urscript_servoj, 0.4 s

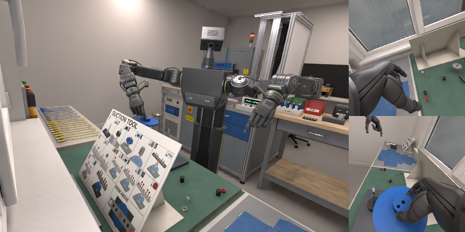R joints 104 53 -110 107 116 -41 4, 485 -108 1026, -28 26 -92, 71 70 -1, 27, tips 13 12 105, 11 66 105, 5 38 53, -9 36 47, -18 35 43. L joints 47 97 -41 120 96 -52 32, 447 349 1081, 0 -34 -94, -100 0 0, 45, tips 13 0 104, 13 -79 106, 5 -37 62, -8 -34 55, -18 -33 50. Torso joints 735. Base. Camera 1116 444 1273, -82 -50 -27, -54 84 8
servoj([1.8171, 0.9321, -1.9127, 1.8753, 2.0205, -0.7210, 0.0771]) # right
rq_move(169) # right
set_thumb([0.013, 0.012, 0.105]) # right
set_index([0.011, 0.066, 0.105]) # right
set_middle([0.005, 0.038, 0.053]) # right
set_ring([-0.009, 0.036, 0.047]) # right
set_little([-0.018, 0.035, 0.043]) # right
servoj([0.8281, 1.6881, -0.7166, 2.0879, 1.6837, -0.9069, 0.5592]) # left
rq_move(112) # left
set_thumb([0.013, 0.000, 0.104]) # left
set_index([0.013, -0.079, 0.106]) # left
set_middle([0.005, -0.037, 0.062]) # left
set_ring([-0.008, -0.034, 0.055]) # left
set_little([-0.018, -0.033, 0.050]) # left
set_torso([0.735])
set_base([0.000, 0.000, 0.0000])

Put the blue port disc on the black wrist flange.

servoj([1.7384, 0.7698, -1.8060, 1.7774, 2.2050, -0.9037, -0.2362]) # right
rq_move(218) # right
set_thumb([0.015, 0.044, 0.096]) # right
set_index([0.016, 0.036, 0.096]) # right
set_middle([0.005, 0.037, 0.053]) # right
servoj([0.8326, 1.6873, -0.7103, 2.0863, 1.6888, -0.9158, 0.5587]) # left
set_little([-0.017, -0.033, 0.049]) # left
set_torso([0.733])
set_base([0.000, 0.000, 0.0001])
